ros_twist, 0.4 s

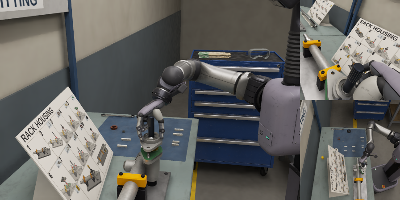R 481 3 175, -6 46 -89, 99 13 -1, 30, tips 14 10 105, 13 66 105, 5 38 53, -8 36 46. Base. Camera 593 850 572, -12 -94 -31, -99 13 -1

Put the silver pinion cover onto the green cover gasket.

twist: {linear: {x: 0.000, y: 0.000, z: -0.008}, angular: {x: 0.00, y: 0.00, z: 0.00}}
gripper: {position: 0.015}
thumb: {thumb_x: 0.000, thumb_y: 0.000, thumb_z: 0.000}
index: {index_x: 0.000, index_y: 0.000, index_z: 0.000}
middle: {middle_x: 0.000, middle_y: 0.000, middle_z: 0.000}
ring: {ring_x: 0.000, ring_y: 0.000, ring_z: 0.000}
cmd_vel: {linear: {x: 0.000, y: 0.000}, angular: {z: 0.000}}
